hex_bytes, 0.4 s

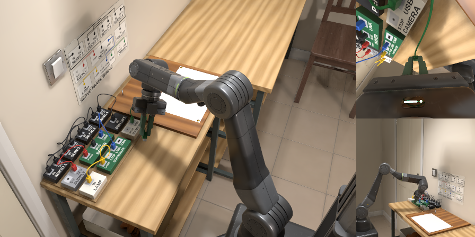R -111 959 845, -16 83 -54, 92 32 21, 14. Base. Camera 1045, 0 72 69, 100 -1 0

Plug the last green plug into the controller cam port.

80A72D82982FA5D56DFFF800800800
